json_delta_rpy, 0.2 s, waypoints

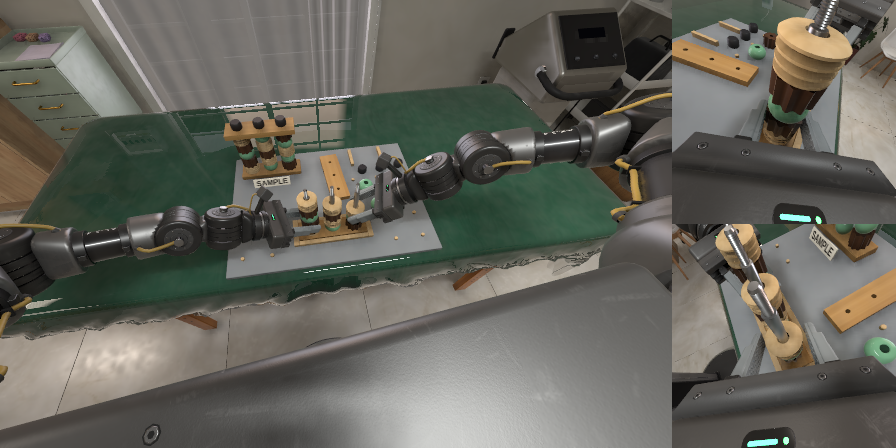R 460 -149 98, 27 71 -65, 94 -35 0, 56. L 471 -39 68, 16 -90 -41, -99 -17 0, 45. Camera 117 -16 598, 52 -13 -84, -24 -97 0

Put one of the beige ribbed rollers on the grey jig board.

{"right": {"position": {"x": 0.3, "y": -0.2, "z": -0.2}, "grip": 0.48}, "left": {"position": {"x": 0.4, "y": -0.2, "z": -3.3}, "rotation": {"roll": 0.5, "pitch": 0.0, "yaw": 0.0}, "grip": 0.32}}
